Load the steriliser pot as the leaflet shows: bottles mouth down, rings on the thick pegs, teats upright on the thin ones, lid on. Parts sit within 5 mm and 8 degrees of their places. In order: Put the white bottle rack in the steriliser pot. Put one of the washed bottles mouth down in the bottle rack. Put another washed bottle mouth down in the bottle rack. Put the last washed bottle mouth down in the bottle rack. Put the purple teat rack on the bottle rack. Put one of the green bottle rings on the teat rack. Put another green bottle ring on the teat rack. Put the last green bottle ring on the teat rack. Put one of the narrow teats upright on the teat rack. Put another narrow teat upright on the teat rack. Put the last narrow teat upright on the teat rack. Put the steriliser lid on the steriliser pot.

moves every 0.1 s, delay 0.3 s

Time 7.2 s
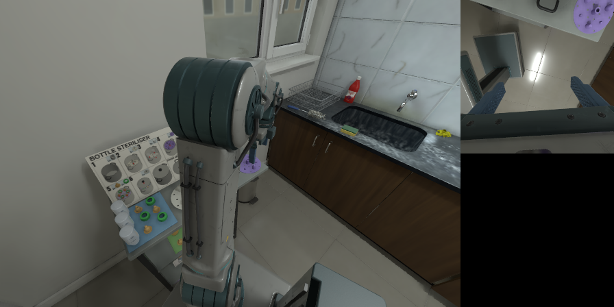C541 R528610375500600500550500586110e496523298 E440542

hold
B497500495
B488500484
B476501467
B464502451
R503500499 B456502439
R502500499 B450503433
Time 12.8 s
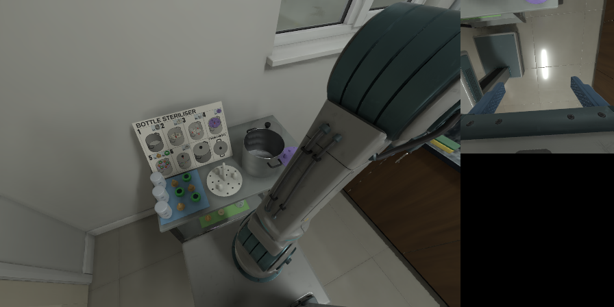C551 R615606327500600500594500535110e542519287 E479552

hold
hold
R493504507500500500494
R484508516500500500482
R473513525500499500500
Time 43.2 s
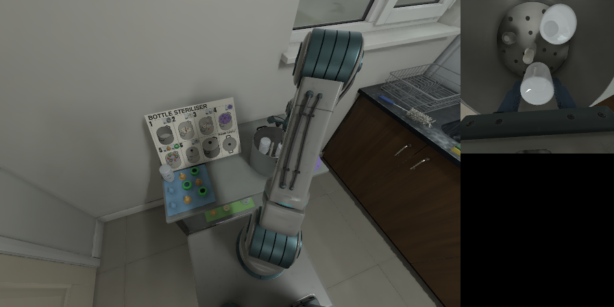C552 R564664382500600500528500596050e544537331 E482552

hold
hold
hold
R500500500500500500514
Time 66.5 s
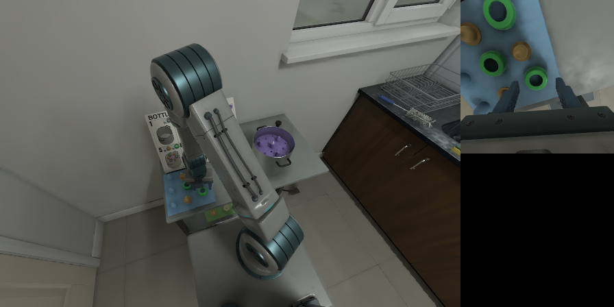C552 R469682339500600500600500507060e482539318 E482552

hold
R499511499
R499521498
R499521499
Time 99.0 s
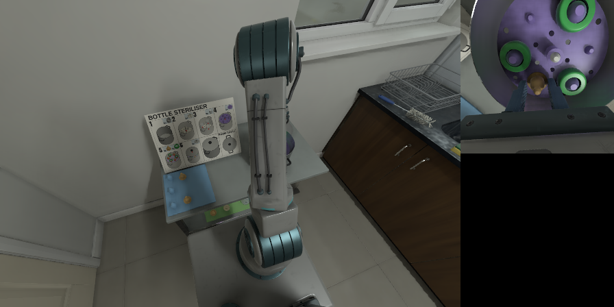C552 R542657374500600500598500480034e516530323 E482552

R465485495
R451497492500499499500
R445506489
R445513486500499500500
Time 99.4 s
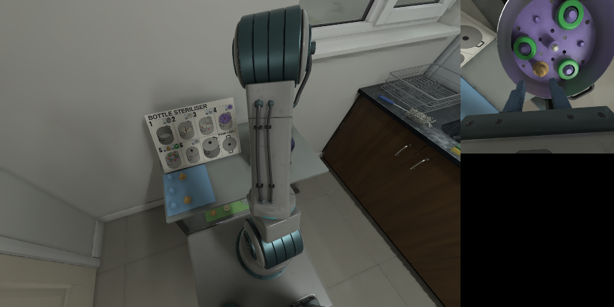C552 R536645373499600500598501481039e513525312 E482552

R448518483500498501505
R451519482
R452518480
R453519478500499500500
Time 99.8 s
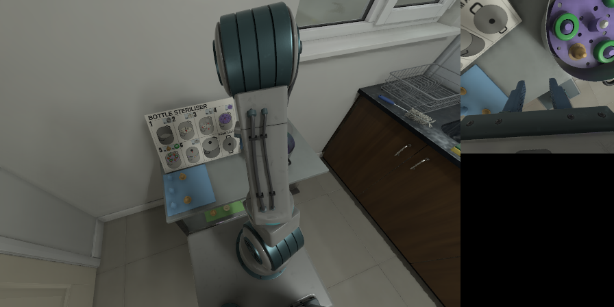C552 R513648368500600500598500482041e506525309 E482552

R454521476500498500500e473507497
R454521476e472509496
R454521475500499501503
R456521473500499501500
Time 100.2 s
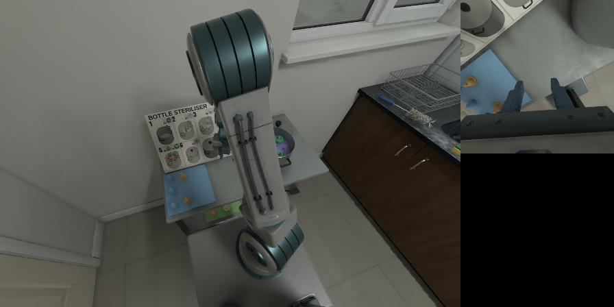C552 R496656360500600500599500484044e499526308 E482552

R457521471500498500495
R457522470
R458522470500499501500
R462521469500499501500
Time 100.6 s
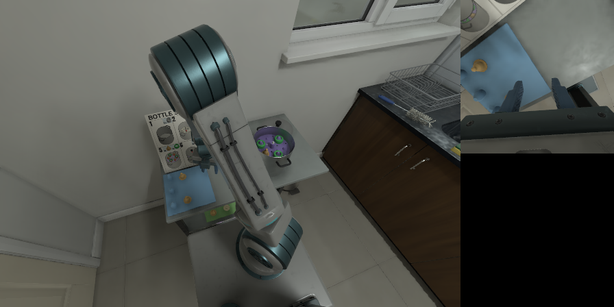C552 R474666348500600500599500486047e484532305 E482552

R467519469
R477514476499499500500
R486507486
R494502494500499501500
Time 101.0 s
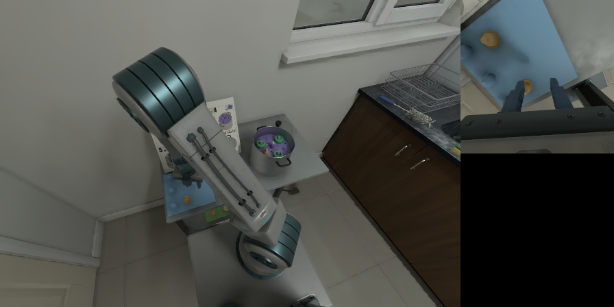C552 R457675335500600500599500488042e472537301 E482552

hold
hold
hold
R499515500
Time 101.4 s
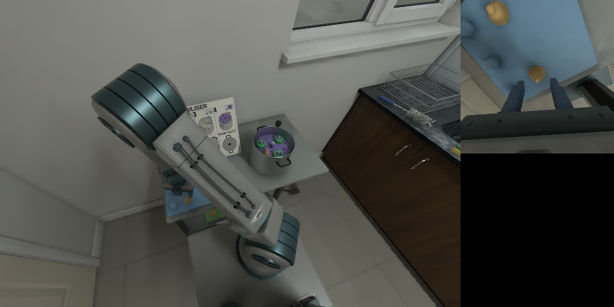C552 R452678329500600500599500489042e469539299 E482552

R498528500
R498529501
R499519501
R500509500
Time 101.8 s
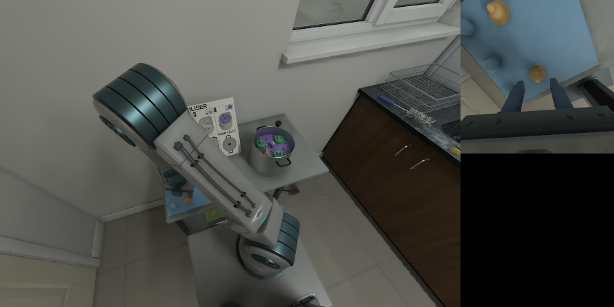C552 R451680329500600500599500489042e468540302 E482552

hold
hold
R500500501500500500469
hold
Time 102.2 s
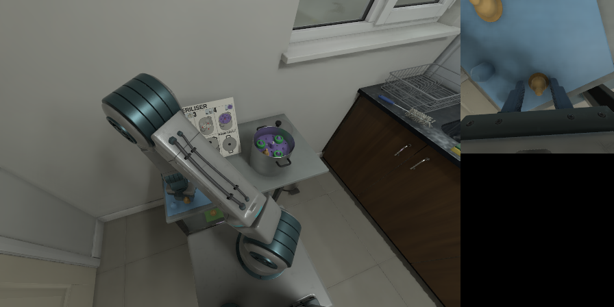C552 R451689329500600500599500489042e464546308 E482552

R500500500
hold
R500498500
R501489500
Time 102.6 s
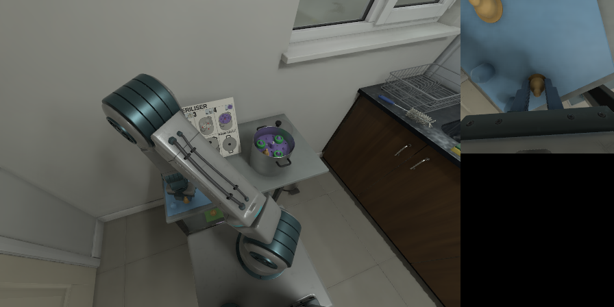C552 R451689330500600500599500489023e464547308 E482552

R501478500
R500467499
R499462500
R500467500
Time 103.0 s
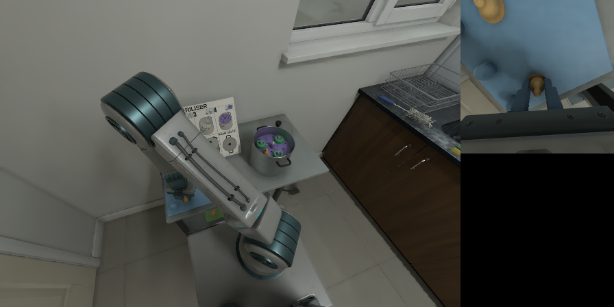C552 R451686329500600500599500489023e465545306 E482552

R501477500
R500489500
hold
hold
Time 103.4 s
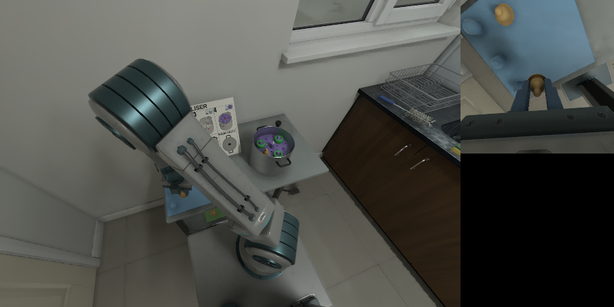C552 R451672330499600500599501489023e472536297 E482552

R500500500
R502499502
R509495509
R518491517
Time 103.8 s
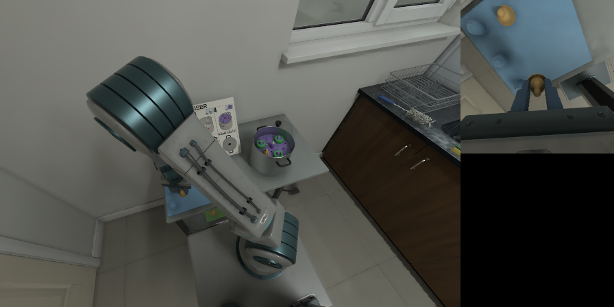C552 R451671329500600500599500489023e473534294 E482552

R529486525500501500500
R537482531
R541480535500502500500
R542480537e522492510
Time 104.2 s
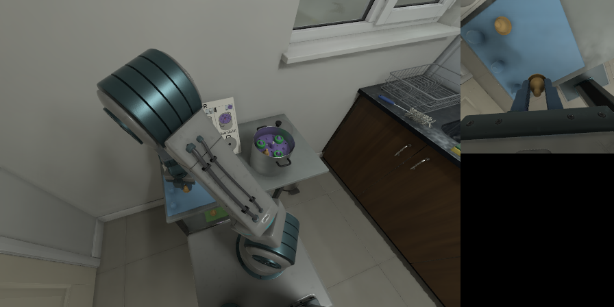C552 R456668334500600500599500489023e476533296 E482552

R541481535
R541482533500501499500
R543484533
R544484533500501500500
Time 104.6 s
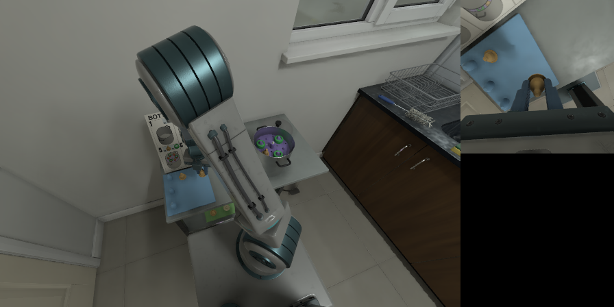C552 R473659349499600500599501487023e487529301 E482552

R544484533500501500500
R544483533500502500500
R545484531
R547484530500501499500
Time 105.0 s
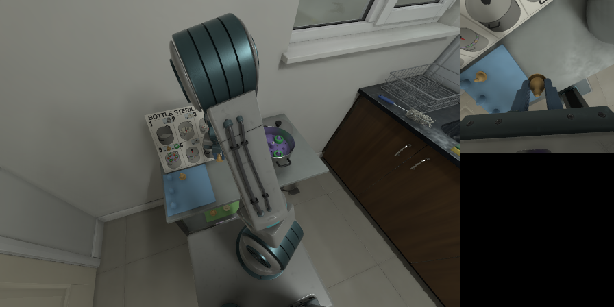C552 R491652363499600500599501485023e496527306 E482552

R547485530500501499500
R546486529
R546489529501501500500
R546491529501501500500e510509522
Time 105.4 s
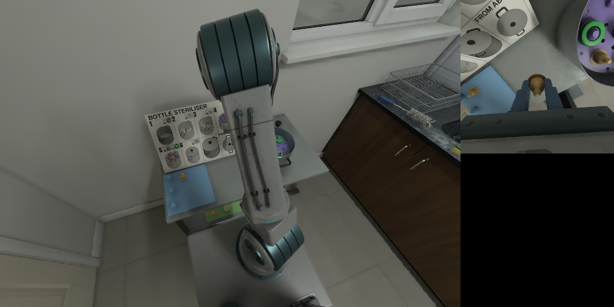C552 R511645377500600499599500484023e503527312 E482552

R546494528500502500500
R544498527
R538506522
R530514516
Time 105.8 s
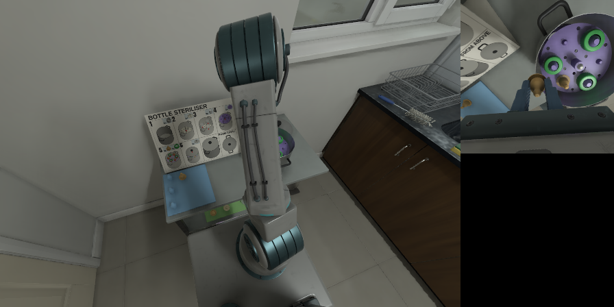C552 R533641390500600499598500482023e509531323 E482552

R518525510501501499500
R508534505
R502535502
R501530502
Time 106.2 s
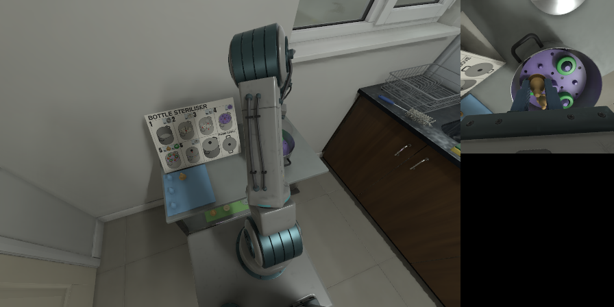C552 R546646398500600500598500480023e514538333 E482552

R500521501
R500513499
R499506499
hold
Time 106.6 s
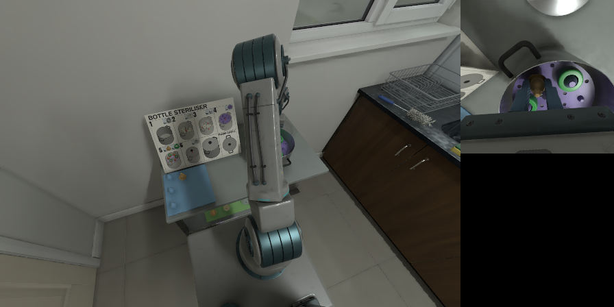C552 R547658398500600500598500480023e515542339 E482552

hold
hold
R501498499
R502497499
R502499499
